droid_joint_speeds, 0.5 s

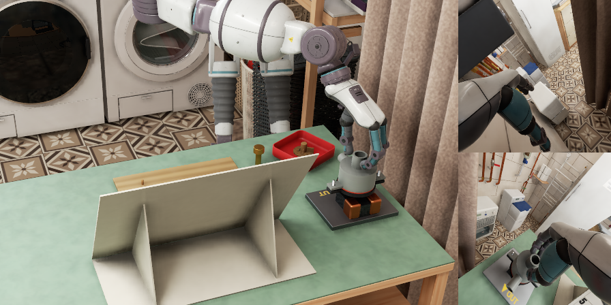R joints 97 18 -85 74 62 -55 29, 865 100 148, 0 0 -100, 84 54 0, 38, tips 21 29 153, 34 87 154, 9 87 155. L joints 34 46 37 87 49 -95 -27, 572 776 199, 0 0 -100, -100 0 0, 119, tips 21 13 152, 30 -130 154, 6 -130 154. Torso joints 515. Camera 2231 -368 1035, -84 11 -53, 12 99 2

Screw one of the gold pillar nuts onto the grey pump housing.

[0.07, 0.09, 0.06, 0.15, 0.04, -0.12, 0.02, 0.71, -0.001, 0.002, 0.000, 0.000, -0.003, 0.000, 0.000, -0.003, -0.001, 0.00, 0.00, 0.00, 0.01, 0.00, 0.00, 0.00, 0.00, 0.000, 0.000, 0.000, 0.000, 0.000, 0.000, 0.000, 0.000, 0.000, 0.000]
